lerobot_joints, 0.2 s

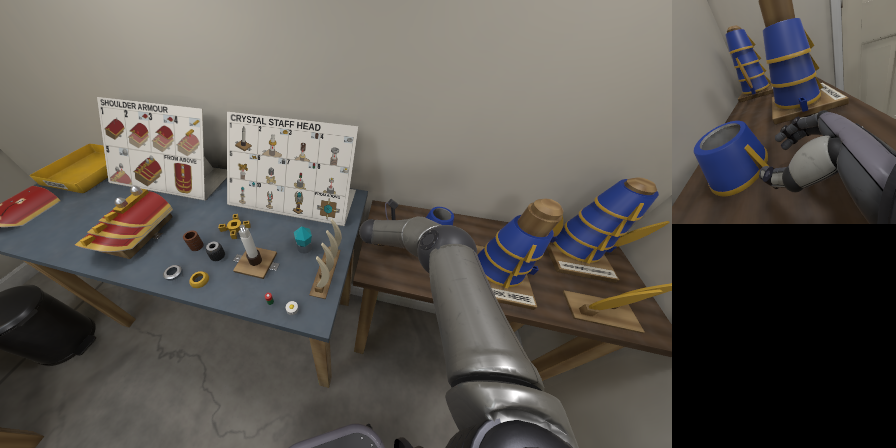R joints 88 26 35 53 68 90 30, 562 -431 43, 48 -76 -44, -85 -53 0, 34, tips 13 16 104, 20 63 105, 5 62 105, -8 34 55. Torso joints 714. Base. Head -15 46. Camera 129 -23 628, 67 -18 -72, -26 -97 0
{"j1.pos": 88.1, "j2.pos": 25.7, "j3.pos": 35.1, "j4.pos": 52.8, "j5.pos": 68.3, "j6.pos": 89.8, "j7.pos": 29.8, "grip.pos": 43, "thumb_x.pos": 12.5, "thumb_y.pos": 15.8, "thumb_z.pos": 104.3, "index_x.pos": 19.9, "index_y.pos": 63.1, "index_z.pos": 105.2, "middle_x.pos": 5.3, "middle_y.pos": 62.4, "middle_z.pos": 105.0, "ring_x.pos": -8.5, "ring_y.pos": 33.6, "ring_z.pos": 55.3, "t1.pos": 713.7, "forward.pos": 0.0, "left.pos": 0.0, "turn_left.pos": 0.0, "pan.pos": -15.0, "tilt.pos": 46.0}

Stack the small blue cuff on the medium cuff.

{"j1.pos": 87.5, "j2.pos": 25.4, "j3.pos": 35.2, "j4.pos": 51.6, "j5.pos": 68.4, "j6.pos": 89.5, "j7.pos": 29.4, "grip.pos": 43, "thumb_x.pos": 12.6, "thumb_y.pos": 15.5, "thumb_z.pos": 104.4, "index_x.pos": 19.8, "index_y.pos": 63.4, "index_z.pos": 104.9, "middle_x.pos": 5.3, "middle_y.pos": 62.4, "middle_z.pos": 105.0, "ring_x.pos": -8.5, "ring_y.pos": 33.5, "ring_z.pos": 55.3, "t1.pos": 713.7, "forward.pos": 0.0, "left.pos": 0.0, "turn_left.pos": 0.0, "pan.pos": -15.0, "tilt.pos": 46.0}
